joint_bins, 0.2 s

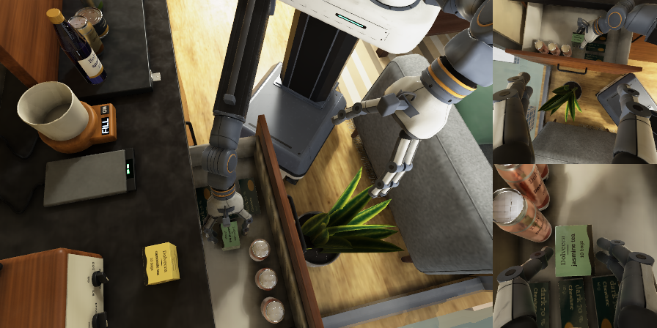R joints -20 68 256 20 -38 55, 740 136 640, 41 38 -83, 67 -74 0, 65, tips 0 -42 146, 12 41 146, -12 40 146. L joints 21 106 31 18 -90 31, 543 279 1000, 36 -19 -91, -63 -77 -8, 126, tips 0 75 145, 12 -74 147, -12 -74 147. Torso joints 590. Camera 829 210 1416, -35 -18 -92, -54 84 4

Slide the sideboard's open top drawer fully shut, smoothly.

129 131 120 127 125 129 144 128 128 128 128 128 128 128 128 128 130 106 123 143 154 117 255 128 128 128 128 128 128 128 128 128 128
